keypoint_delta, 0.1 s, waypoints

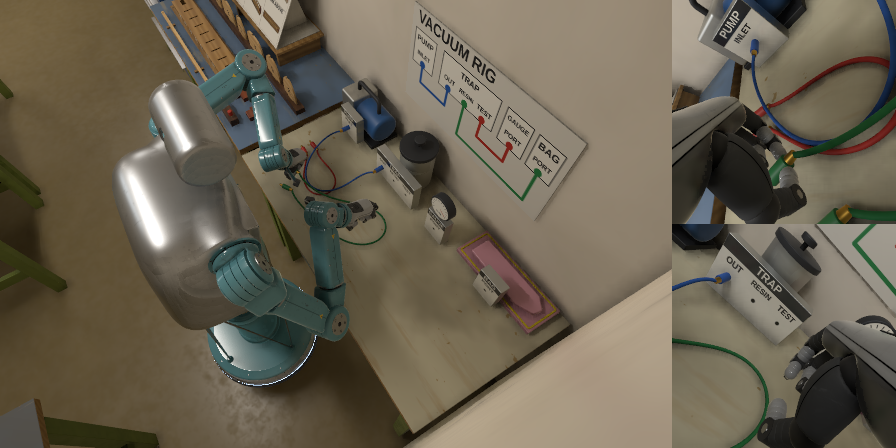R 10 1086 622, 10 99 7, 85 -12 51, 14, tips 17 26 106, 17 68 108, 6 43 74. L -208 1147 857, -20 98 7, -52 -4 -85, 4, tips 18 -33 106, 18 -60 108, 7 -44 65. Base. Camera 1179, -5 87 49, 100 6 0

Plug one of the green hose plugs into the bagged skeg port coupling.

R500500501503499501495500497t500500500i501501500m500500499 L503499500501499503496499495t500497499i501505498m500500500 B500499500
